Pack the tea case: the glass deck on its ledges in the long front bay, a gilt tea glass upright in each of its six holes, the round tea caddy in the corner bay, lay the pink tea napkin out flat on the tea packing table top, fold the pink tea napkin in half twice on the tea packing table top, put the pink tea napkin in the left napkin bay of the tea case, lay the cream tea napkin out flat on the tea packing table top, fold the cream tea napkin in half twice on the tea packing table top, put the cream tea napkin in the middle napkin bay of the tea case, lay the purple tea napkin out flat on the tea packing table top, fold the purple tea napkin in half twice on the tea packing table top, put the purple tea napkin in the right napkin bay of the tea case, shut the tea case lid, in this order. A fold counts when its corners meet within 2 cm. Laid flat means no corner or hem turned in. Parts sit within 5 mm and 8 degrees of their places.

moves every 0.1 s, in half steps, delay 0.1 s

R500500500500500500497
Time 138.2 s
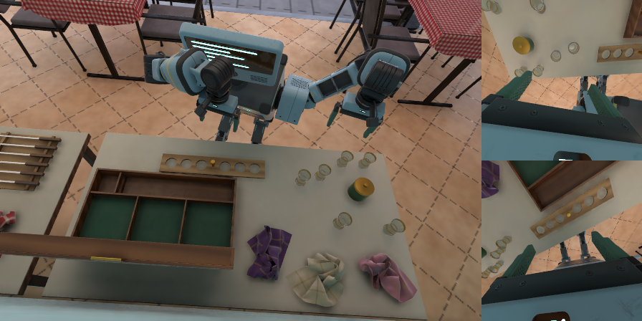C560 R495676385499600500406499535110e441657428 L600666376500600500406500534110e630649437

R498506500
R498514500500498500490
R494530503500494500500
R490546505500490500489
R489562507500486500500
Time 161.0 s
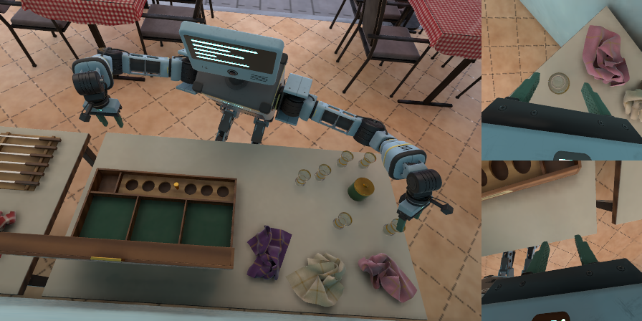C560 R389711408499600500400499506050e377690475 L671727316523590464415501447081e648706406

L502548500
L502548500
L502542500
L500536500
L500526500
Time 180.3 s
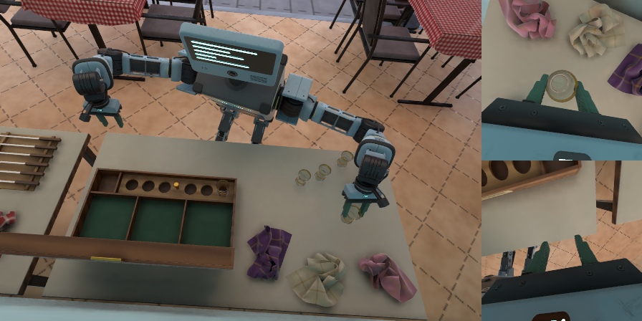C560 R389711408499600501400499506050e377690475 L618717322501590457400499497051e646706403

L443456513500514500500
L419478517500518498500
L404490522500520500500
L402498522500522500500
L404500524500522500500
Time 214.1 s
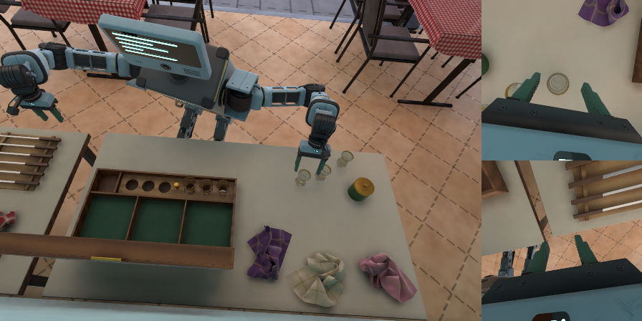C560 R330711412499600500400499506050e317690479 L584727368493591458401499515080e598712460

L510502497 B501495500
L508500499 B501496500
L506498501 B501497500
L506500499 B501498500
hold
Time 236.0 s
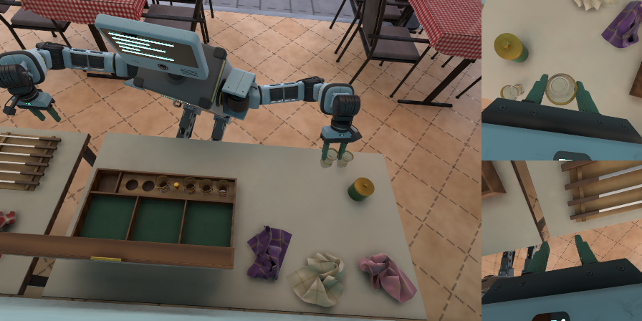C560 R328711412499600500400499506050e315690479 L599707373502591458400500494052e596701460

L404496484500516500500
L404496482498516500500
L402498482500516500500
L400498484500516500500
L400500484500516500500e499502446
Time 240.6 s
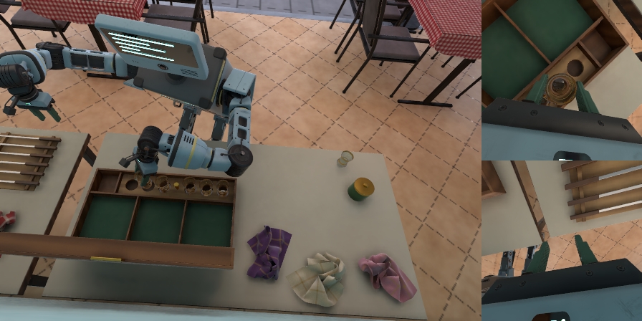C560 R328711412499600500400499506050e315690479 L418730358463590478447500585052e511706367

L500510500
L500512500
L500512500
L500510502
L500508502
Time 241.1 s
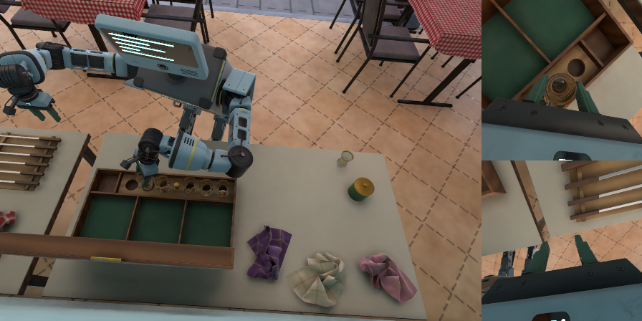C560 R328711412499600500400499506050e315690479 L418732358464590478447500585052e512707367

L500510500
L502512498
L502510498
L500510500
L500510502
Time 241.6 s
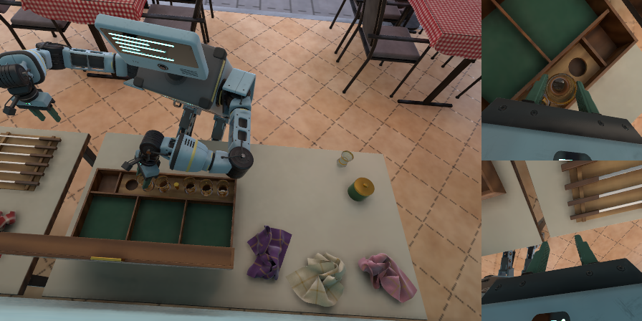C560 R328711412499600500400499506050e315690479 L419735358463590478447500585052e512709367

L500510500
L502510500
L500510500
L500510500
L500510500
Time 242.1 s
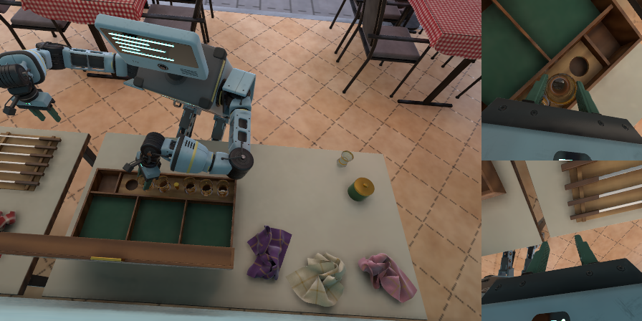C560 R328711412499600500400499506050e315690479 L419738358464590478447500585052e513710367

L500510500
L500510502
L500510502
L500500500
hold
hold
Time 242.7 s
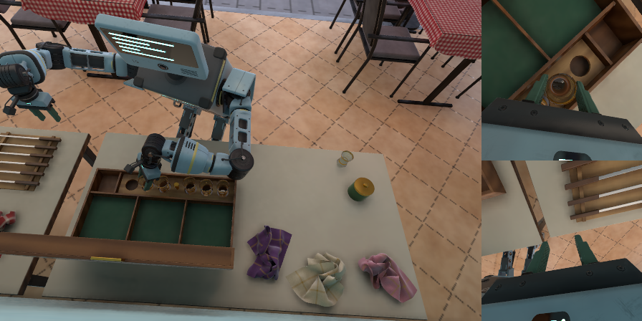C560 R328711412499600500400499506050e315690479 L419740358463590477447500585052e513712367

hold
hold
hold
L500500500500500500516
hold
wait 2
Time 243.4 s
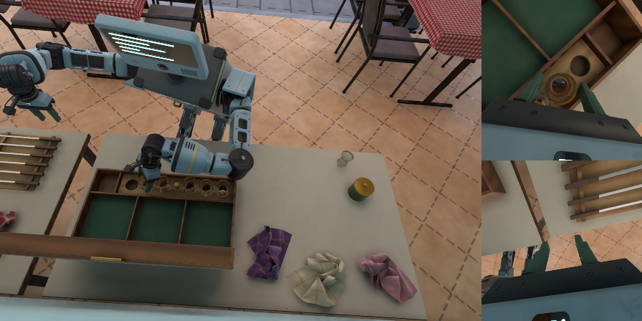C560 R328711412499600500400499506050e315690479 L419740358464590478447500585068e513712367

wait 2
L500488500
L500474500
L498452500
L500434500
L512426501500498500500
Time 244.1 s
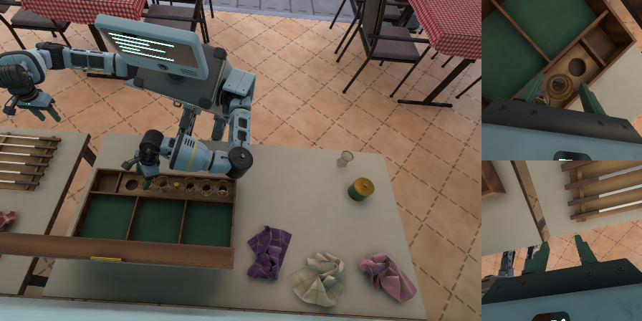C560 R328711412499600500400499506050e315690479 L419732358463590478448500585068e512709367

L528430500500496500504
L554450497500490500500
L576474500502482498500e558484503
L594490500502478500500e581490507
L602496501500478500500
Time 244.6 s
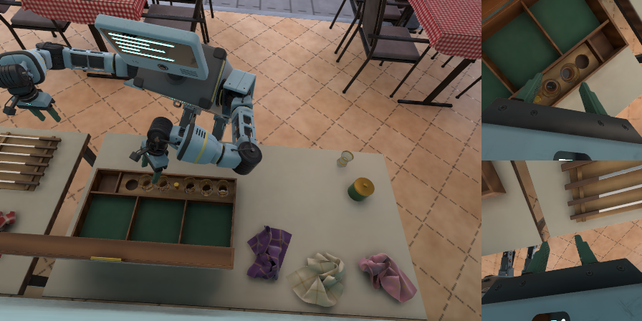C560 R328711412499600500400499506050e315690479 L435719358466590474437500578072e524701368

L604498501500478500500
L600500501500478498504
L600500499502480498500
L602500501502480500500
L602500501500478500500
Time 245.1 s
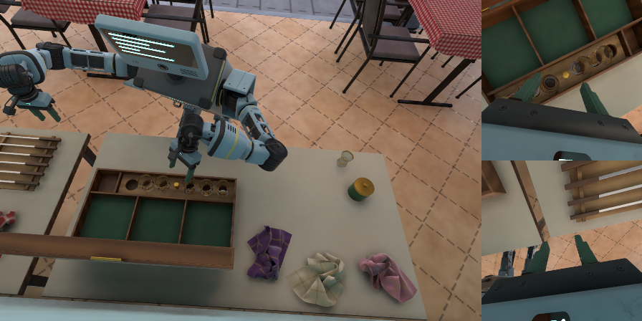C560 R328711412499600500400499506050e315690479 L461718358472590468424499565076e543702373

L603500503500478498500e586504545
L600502501502478498500e585502551
L598500502502478500500e581502557
L600500499500478500500
L602500499500480498505
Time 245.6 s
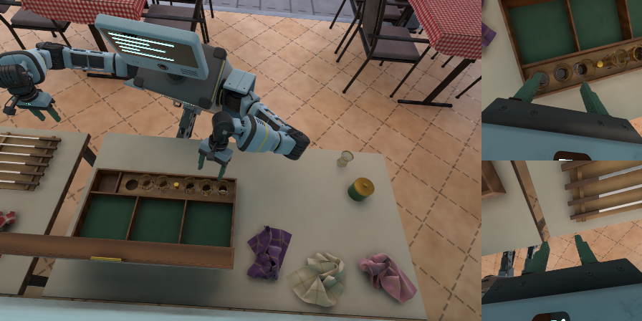C560 R328711412499600500400499506050e315690479 L489718359479590463412499548076e566704386

L602500501500480498500
L602498501500478500500
L605498503502478500500
L607498503502478500500
L603498507500478498500
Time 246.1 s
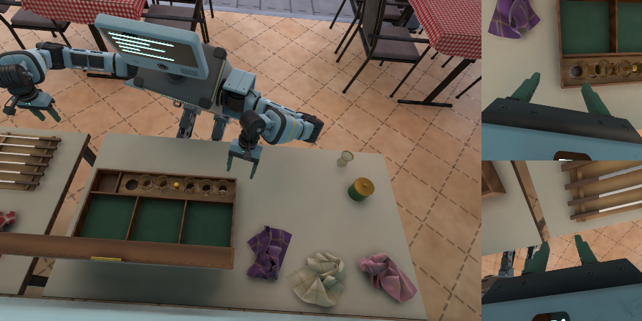C560 R328711412499600500400499506050e315690479 L521718360488591460404499527081e588706412

L601498511500480498503
L600500518500480500500e532506588
L600502524500478500500e526510588
L601504528500478500497e520512589
L601504532500480498500
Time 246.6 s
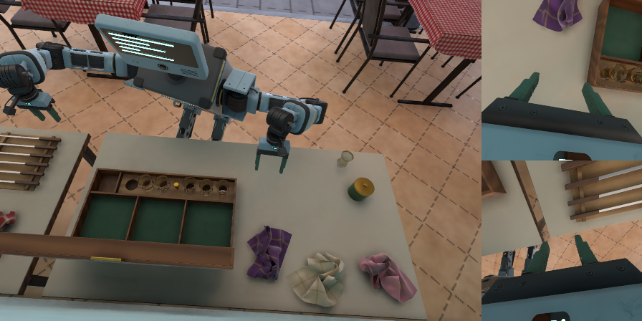C560 R328711412499600500400499506050e315690479 L546718365495591458400499510084e595707432

L601504532500480498500
L601502530500480500500
L601502530500478500500e500514568
L599504528500478500500
L597504528502480500503
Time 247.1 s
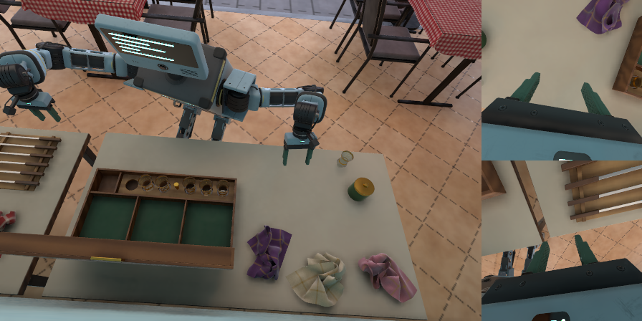C560 R328711412499600500400499506050e315690479 L576719374504591458401499488081e596711459

L595502530502480498500
L597502530500478498500e494508543
L597504528500478500497e495512531
L601504530500480500500
L601504532500480498500
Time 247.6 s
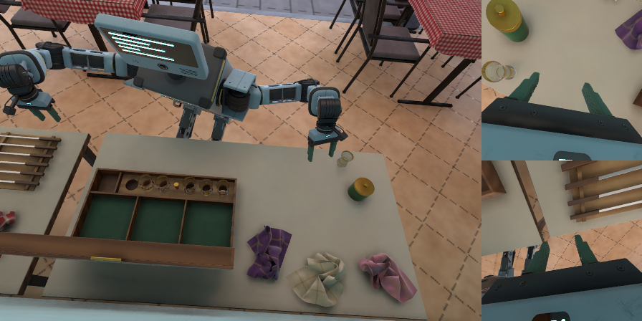C560 R328711412499600500400499506050e315690479 L600720382511591460404499471081e595713468

L601504532500478498500
L599502530500478498500
L599500528500480500500e498498504
L595502526500480500500e501498494
L574514522500484498503
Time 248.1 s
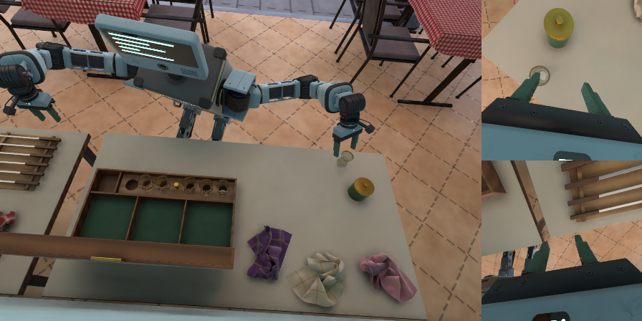C560 R328711412499600501400499506050e315690479 L630721391520591463413499451081e594712472

L552526516500488498500
L527528508
L508524499500498498497
L500516498
L498504498500500500500
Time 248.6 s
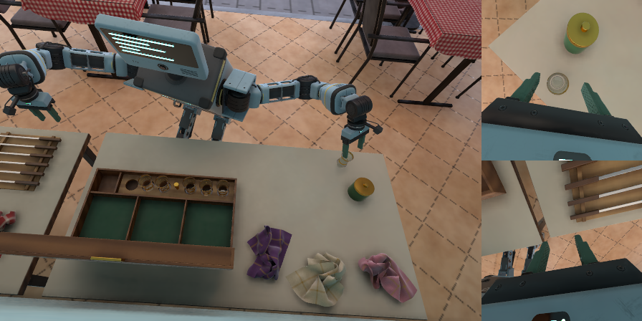C560 R328711412499600500400499506050e315690479 L637727393523591464416500446081e593713474

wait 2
L500500500
L500500500500500500503
hold
L500500500500500500497
hold
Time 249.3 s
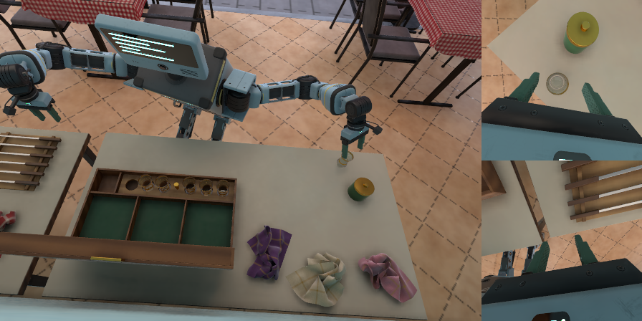C560 R328711412499600500400499506050e315690479 L637727393522591464416500446084e593713474

hold
L500504500
L500510500500500500497
L502520500
L502530500
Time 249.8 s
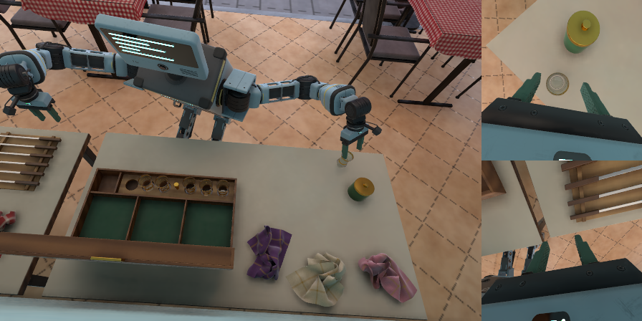C560 R328711412499600500400499506050e315690479 L637729393522591464416500446078e593714474

L502538500
L502542502
L502540502
L500534500500500500503
L500524500e498514502
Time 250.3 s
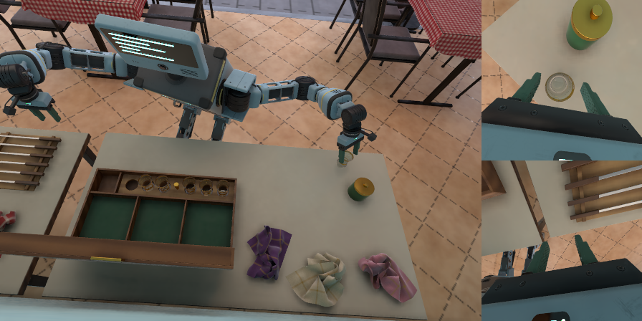C560 R328711412499600500400499506050e315690479 L638739393522591464416500447079e592717477

L500514502500500500497
L500506500
L500502500
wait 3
L500500500500500500503
hold
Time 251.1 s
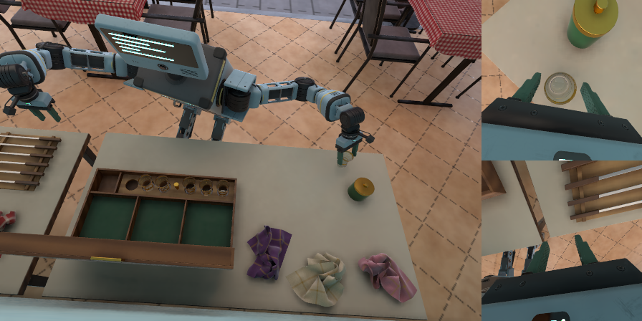C560 R328711412499600500400499506050e315690479 L638742393522591464415500447078e592719477

L500500500500500500497
hold
hold
L500500500500500500497
hold
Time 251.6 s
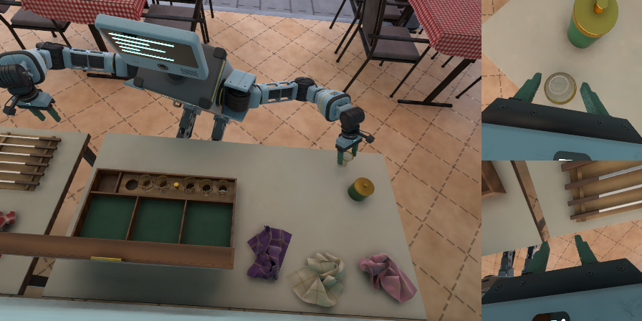C560 R328711412499600500400499506050e315690479 L638742393522591464415500447073e592719477

L500500500500500500497
hold
L500500500500500500497
hold
L500500500500500500497
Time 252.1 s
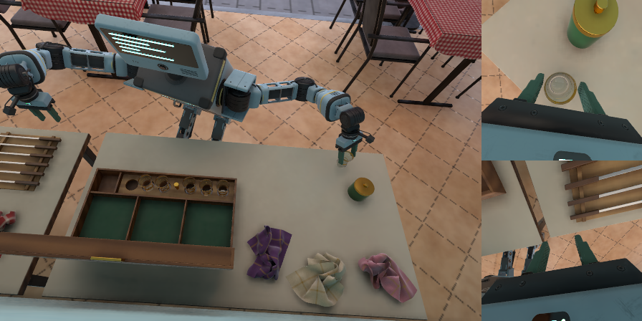C560 R328711412499600500400499506050e315690479 L638742393522591464416500447067e592719477

hold
L500500500500500500497
hold
L500500500500500500497
hold
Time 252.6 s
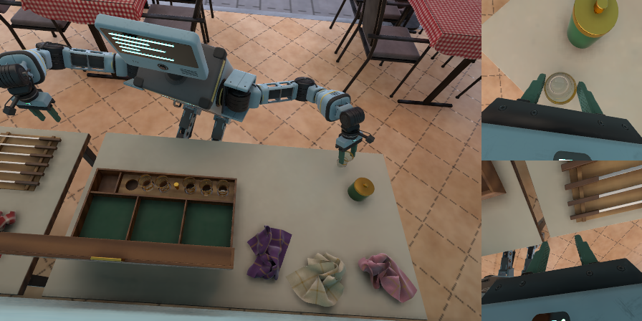C560 R328711412499600500400499506050e315690479 L638742393522591464416500447058e592719477

L500500500500500500497
hold
L500500500500500500497
hold
L500500500500500500497
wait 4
L500492500
L500480500
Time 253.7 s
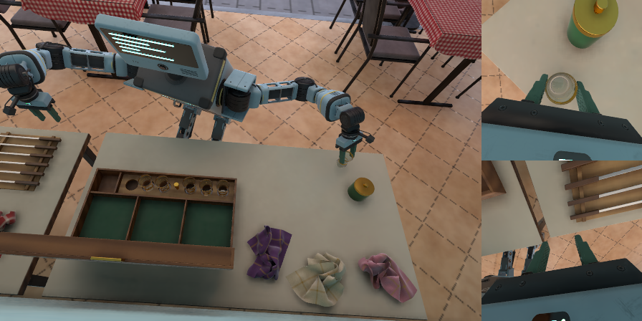C560 R328711412499600500400499506050e315690479 L638742393522591464416500446053e592719477

L500460500
L502444500
L502424500
L502410498e510466471
L498404498e509462467
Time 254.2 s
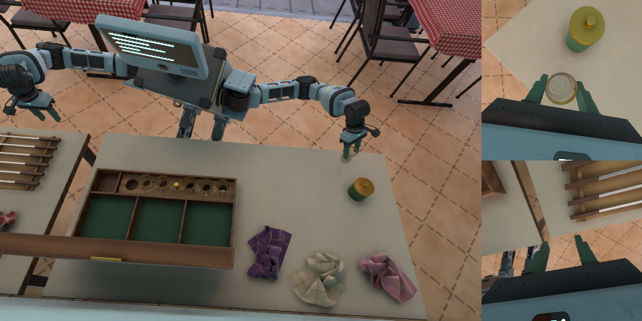C560 R328711412499600500400499506050e315690479 L638727393522591464415500447053e594712473

L490408499e504450478
L470428497500506500500e499450492
L449452488500512500500e498468498
L428474480500516498500e497478506
L414492475500518500500e495482512
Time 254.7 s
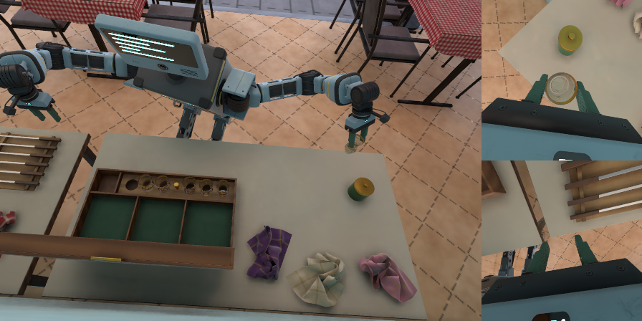C560 R328711412499600500400499506050e315690479 L630707391520591463412500452053e594701471

L403498474500520500500e497490508
L399498470500520500500
L401500468500520502500
L403500468500520502500
L401500468500520500500
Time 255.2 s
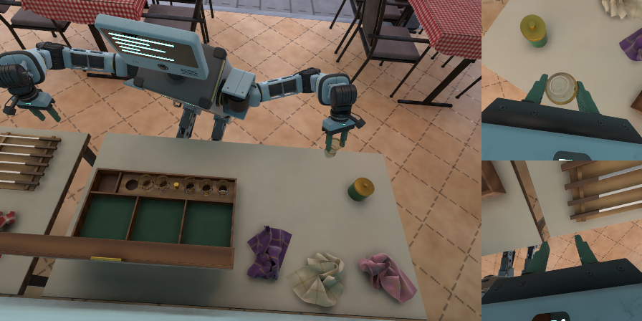C560 R328711412499600501400499506050e315690479 L603707383513591460405500469053e594700469

L399500468500522500500e507500465
L401500470498522502500e506502457
L405502472500520502500e506500453
L403502472500520500500e505500445
L403502472500520500500e505502439
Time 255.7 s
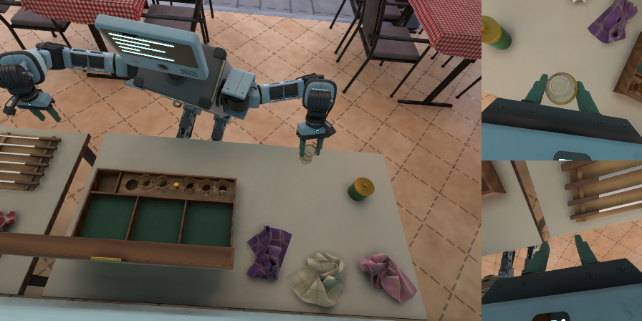C560 R328711412499600500400499506050e315690479 L576707375505591458401500488053e596699457

L403502472500520502500
L401500472500522502500
L401498472500522500500
L401498472500520500500
L403500472500520500500
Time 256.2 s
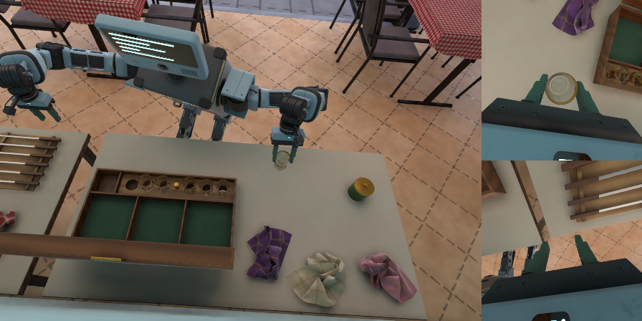C560 R328711412499600500400499506050e315690479 L549707367497591458400500507053e594701433

L403500474500520502500
L402498480500520502500e447540374
Re500500500 L398498487500520500500e440528383
L395500493500520500500e437508401
L393500497498518500500e441490421
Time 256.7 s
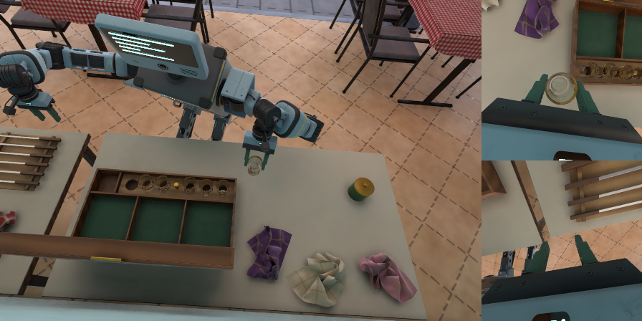C560 R328711412499600501400499506050e315690479 L522707361489591460403500526053e580708401

Re500502500 L396500499500518500500e444476436
Re500502500 L398498499500518500500e445468446
Re500500500 L396500499500520502500e446462454
L396502499500520502500e447456462
L398502499500518500500e440460461
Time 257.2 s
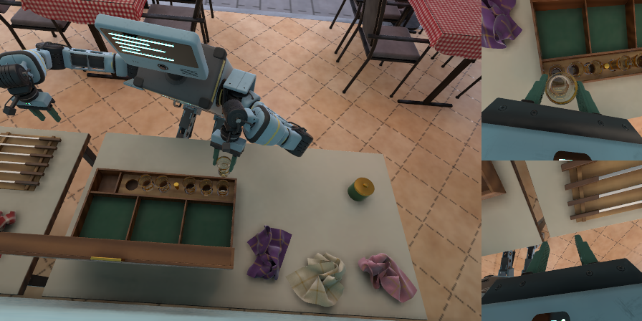C560 R328711412499600501400499506050e315690479 L493707360482591462410500543053e565699386

L397498497500518500500e428472456
L398496499500518502500e422482456
L398496501500518502500e418486461
L398498501498518502500
L400500501498518500500
